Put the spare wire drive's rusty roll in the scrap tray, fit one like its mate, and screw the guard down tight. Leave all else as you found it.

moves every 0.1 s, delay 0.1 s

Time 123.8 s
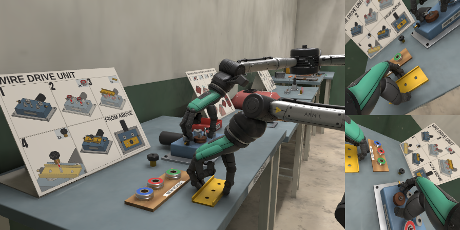C512 R521563469500600500404500471048t515515624i523578625m506578625r490540566l479539560e616510522 L523577411500600500588500453045t516485624i523425625m506426625r489458556l478459551e603526338

Lt500478496m500510497
R500499500
hold
Rt500503500i500497500m500497500
Rt500505500i500495500m500495500
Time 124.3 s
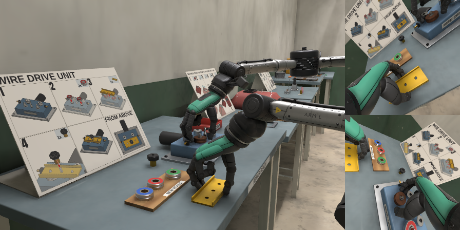C512 R521564469500600500404500471048t515515624i523578625m506578625r490540566l479539560e616511522 L523577411500600500588500453045t515485624i523425625m506425625r489458556l478459551e603526338

Rt500505500i500495500
Rt500504500i500495500m501495500
Rt500504500i500495500m501495500
Ri500499500m500496500
R501499500t499500500i500498500m500499500
R501494500t501517496i499490498m499491497r500500498l500500498
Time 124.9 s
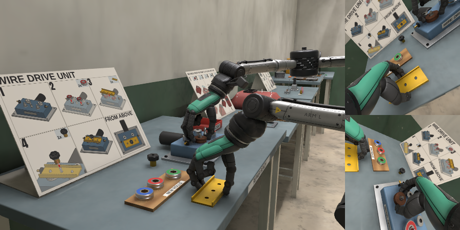C512 R521564470500600500404500471036t515521624i524572626m507572626r490540566l479539560e616511522 L523577411500600500588500453045t515485624i523425625m506425625r489458556l478459551e603526338

R501488500t503533489i498481495m499483493r500500497l501500497
R501481499t504539485i498478493m499479491
R501477500t504534487i498481494m500482493r500500497l501501497
R500478500t503532489m500483494r500500497
R499483500t503528491i497484496m500486495l500500498
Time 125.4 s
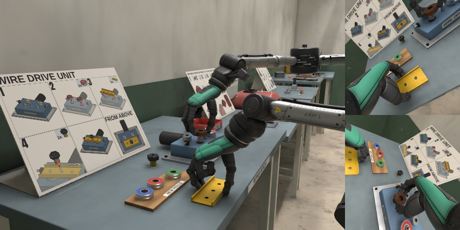C512 R521558469500600500404500471032t515524624i525570625m506570625r490540563l479539557e616509522 L523577411500600500588500453045t515485624i523425625m506425625r489458556l478459551e603526338

R500491500t502523493i498487497m500488496r500500497l500500498
R500497500t502518495i498489497m500491497l500500498
Rt501514497i499491498m500493498r500500497l500501498
Rt501512498i499493499m500494499r499501498l500501498
R501499502 Lt500484498i500508499m500508498
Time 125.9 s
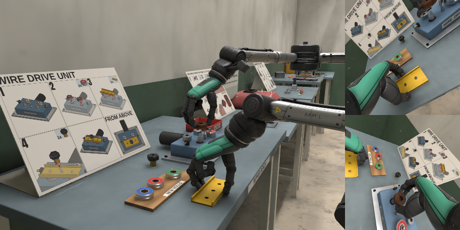C512 R521553469500600500404500471033t515522624i524570625m506570625r491540559l479540553e616507522 L523577411500600500588500453045t515485624i523426625m506425625r489458556l478459551e603526338

R502499513t501515497i499492498m500493498r500501499l500501499 Lt500494500i500503500m500503500
R504498528t501514497r500501499l500501499 L500499500t500501500i500499500m500499500
R506499547500499500500t501513497i499493498m500494498e514501530 L500498501t500501500i499498500
R508499561r500501499e520501536 L500496501t500501500i500498500m500498500
R510499569500499499500t501515497i498492499m500493498r500501499e523503537 L500488501t500502500i500498500m500498500
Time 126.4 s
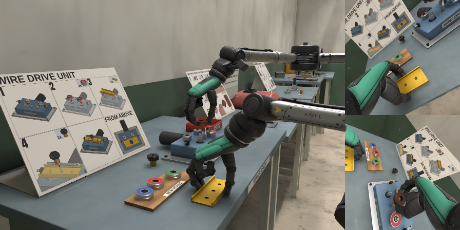C512 R522553480500600500404500470033t515522624i524570625m506570626r490542557l478542551e619507529 L523577411500600500588500453049t515487625i524424625m506424625r489458556l478459551e603526338

R510498570t502518496i498491498m500492497e523505533 L499479500i500497500m500497500
R510499570500498500500t502520495i498490498m500491497r499501499e522506529 L489477500500499500500t500501500m500497500r500501502l500501502
R510498570t502519495e521504524 L475479501500498500500t500499500i500498500r500501504l500501503
R509500570500499500500t501518496m500492498e519504519 L459487503500496500500
R509501569500499499500t501517496m500492497e514504514 L448495503500494500500t500498500r500501506l501501505
